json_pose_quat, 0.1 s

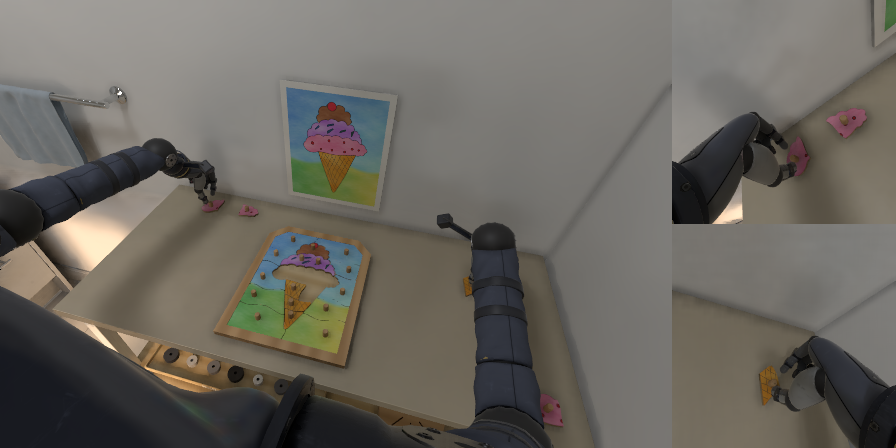R 621 -393 47, 0 0 -100, 87 -50 0, 12, tips 15 28 125, 15 66 125, 6 44 74, -10 40 66, -22 39 60. L 709 350 48, 1 0 -100, -100 0 -1, 12, tips 15 -28 125, 15 -66 125, 6 -43 74, -10 -40 66, -21 -39 59. Base. Camera 62 -170 656, 71 16 -68, 25 -97 4
{"right": {"position": [0.621, -0.393, 0.047], "rotation": [0.001, 0.867, 0.499, 0.000], "gripper": 0.012, "thumb": [0.015, 0.028, 0.125], "index": [0.015, 0.066, 0.125], "middle": [0.006, 0.044, 0.074], "ring": [-0.010, 0.040, 0.066], "little": [-0.022, 0.039, 0.060]}, "left": {"position": [0.709, 0.350, 0.048], "rotation": [0.002, -0.706, 0.708, -0.002], "gripper": 0.012, "thumb": [0.015, -0.028, 0.125], "index": [0.015, -0.066, 0.125], "middle": [0.006, -0.043, 0.074], "ring": [-0.010, -0.040, 0.066], "little": [-0.021, -0.039, 0.059]}, "base": [0.000, 0.000, 0.000]}

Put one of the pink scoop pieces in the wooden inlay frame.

{"right": {"position": [0.621, -0.392, 0.047], "index": [0.015, 0.067, 0.125], "ring": [-0.010, 0.040, 0.065]}, "left": {"position": [0.710, 0.351, 0.045], "gripper": 0.011, "middle": [0.006, -0.044, 0.074], "ring": [-0.010, -0.041, 0.065]}}
